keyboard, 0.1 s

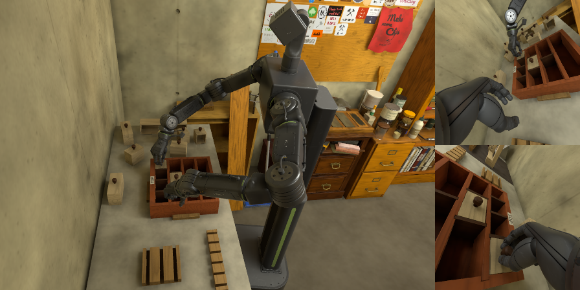R -188 970 1093, 0 100 1, -40 1 -92, 9, tips 12 29 104, 20 50 104, 4 51 105, -9 36 47, -18 35 43. L -74 839 739, 0 100 0, 66 0 -75, 30, tips 12 -18 104, 20 -60 105, 5 -61 105, -9 -34 56, -18 -33 50. Base. Camera 1068, 5 61 79, 100 -9 0

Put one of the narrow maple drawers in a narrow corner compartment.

R> z3 thumb 0 -2 0 index 0 2 0 L> x1
